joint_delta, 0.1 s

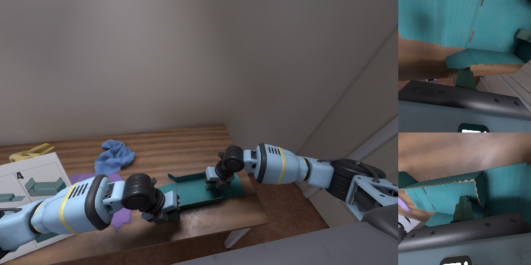R joints 76 40 -80 106 72 -63 60, 424 -98 15, -1 40 -92, 2 -92 -40, 0. L joints 78 36 -86 119 69 -66 81, 328 43 34, -12 -39 -91, 6 -92 39, 0. Torso joints 448. Base. Camera 168 -14 588, 73 -12 -68, -17 -99 0

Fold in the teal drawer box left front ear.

R492494494487495506495505 L506529504457536514429500 T499 B500500500
